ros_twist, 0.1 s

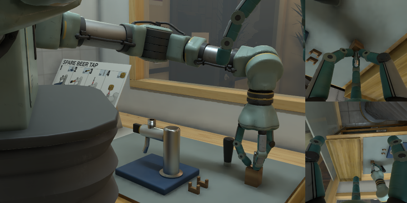R 422 -138 350, 0 0 -100, 0 100 0, 142, tips 0 -82 147, 71 41 147, -71 41 147. L 594 146 69, 0 0 -100, 98 18 0, 14, tips 0 15 147, 14 -8 147, -12 -7 147. Base. Camera 137 -469 379, 29 93 -21, 96 -30 1

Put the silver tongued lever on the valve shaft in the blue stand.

right_twist: {linear: {x: 0.000, y: 0.000, z: 0.000}, angular: {x: 0.00, y: 0.00, z: 0.00}}
right_gripper: {position: 0.142}
right_thumb: {thumb_x: 0.000, thumb_y: 0.000, thumb_z: 0.000}
right_index: {index_x: 0.000, index_y: 0.000, index_z: 0.000}
right_middle: {middle_x: 0.000, middle_y: 0.000, middle_z: 0.000}
left_twist: {linear: {x: 0.000, y: 0.000, z: 0.000}, angular: {x: 0.00, y: 0.00, z: 0.00}}
left_gripper: {position: 0.005}
left_thumb: {thumb_x: 0.000, thumb_y: -0.019, thumb_z: 0.000}
left_index: {index_x: -0.014, index_y: 0.008, index_z: 0.000}
left_middle: {middle_x: 0.018, middle_y: 0.011, middle_z: 0.000}
cmd_vel: {linear: {x: 0.000, y: 0.000}, angular: {z: 0.00}}
